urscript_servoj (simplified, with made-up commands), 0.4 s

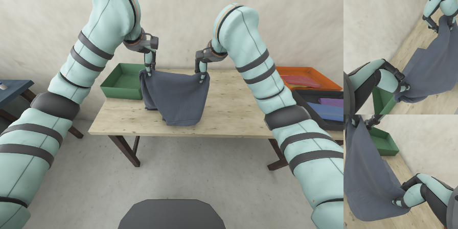R joints 77 35 -24 98 102 -138 89, 567 -110 1057, -8 -2 -100, 97 25 -8, 5, tips 13 26 105, 20 43 106, 5 45 106. L joints 84 34 -29 93 104 -136 90, 570 78 1086, -8 2 -100, -96 26 8, 2, tips 15 -26 105, 18 -42 105, 2 -40 105. Torso joints 198. Base. Head 0 40. Camera 171 0 1316, 64 0 -77, 0 -100 0
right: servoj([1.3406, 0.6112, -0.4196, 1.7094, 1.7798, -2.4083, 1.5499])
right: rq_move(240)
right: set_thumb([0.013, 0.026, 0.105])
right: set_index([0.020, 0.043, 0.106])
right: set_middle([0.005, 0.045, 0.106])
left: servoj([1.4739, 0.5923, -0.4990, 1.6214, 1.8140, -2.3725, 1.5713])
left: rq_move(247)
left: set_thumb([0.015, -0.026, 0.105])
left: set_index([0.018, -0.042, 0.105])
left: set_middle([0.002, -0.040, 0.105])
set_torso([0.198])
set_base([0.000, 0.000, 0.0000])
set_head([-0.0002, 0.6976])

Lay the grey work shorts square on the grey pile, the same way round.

right: servoj([1.3313, 0.5779, -0.4130, 1.6327, 1.7334, -2.3834, 1.4804])
right: rq_move(255)
right: set_thumb([0.015, 0.053, 0.094])
right: set_index([0.016, 0.028, 0.099])
right: set_middle([0.004, 0.034, 0.101])
left: servoj([1.4610, 0.5588, -0.4913, 1.5465, 1.7648, -2.3440, 1.5000])
left: rq_move(255)
left: set_thumb([0.015, -0.054, 0.094])
left: set_index([0.016, -0.026, 0.097])
left: set_middle([0.004, -0.032, 0.101])
